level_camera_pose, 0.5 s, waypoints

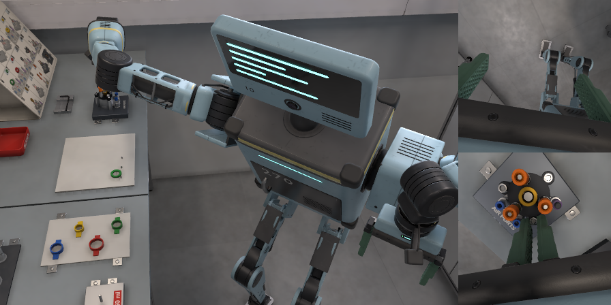R -405 866 1327, -8 98 -19, -94 -1 34, 8. L 339 707 485, 0 100 0, -85 0 53, 110. Base. Camera 951, 2 66 75, 100 -3 0
R399716582492598481406499534008 L585677371500600500415500553110 B500500500

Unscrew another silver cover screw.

R399716582492598481403497525023
